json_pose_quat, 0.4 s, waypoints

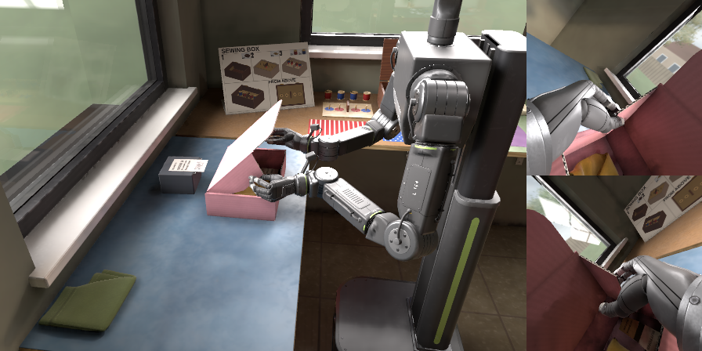R 500 -133 137, 93 37 -1, 37 -93 0, 42, tips 12 12 105, 18 67 105, 3 67 105, -11 67 102, -23 69 91. L 498 130 137, 94 -35 0, -35 -94 1, 1, tips 12 -30 105, 18 -44 106, 4 -45 105, -11 -40 102, -23 -40 92. Base. Camera 295 1093 753, 15 -84 -52, -98 -17 -1
{"right": {"position": [0.500, -0.133, 0.137], "rotation": [0.134, -0.696, -0.135, -0.693], "gripper": 0.042, "thumb": [0.012, 0.012, 0.105], "index": [0.018, 0.067, 0.105], "middle": [0.003, 0.067, 0.105], "ring": [-0.011, 0.067, 0.102], "little": [-0.023, 0.069, 0.091]}, "left": {"position": [0.498, 0.130, 0.137], "rotation": [0.127, 0.695, -0.122, 0.697], "gripper": 0.001, "thumb": [0.012, -0.030, 0.105], "index": [0.018, -0.044, 0.106], "middle": [0.004, -0.045, 0.105], "ring": [-0.011, -0.040, 0.102], "little": [-0.023, -0.040, 0.092]}, "base": [0.000, 0.000, 0.000]}

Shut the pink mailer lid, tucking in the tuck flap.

{"right": {"position": [0.480, -0.136, 0.138], "thumb": [0.012, 0.011, 0.105], "middle": [0.004, 0.067, 0.105], "ring": [-0.011, 0.068, 0.102]}, "left": {"position": [0.498, 0.129, 0.137], "rotation": [0.127, 0.695, -0.123, 0.697], "gripper": 0.000, "thumb": [0.013, -0.034, 0.104], "index": [0.017, -0.039, 0.104], "middle": [0.004, -0.044, 0.104], "ring": [-0.010, -0.039, 0.102]}}
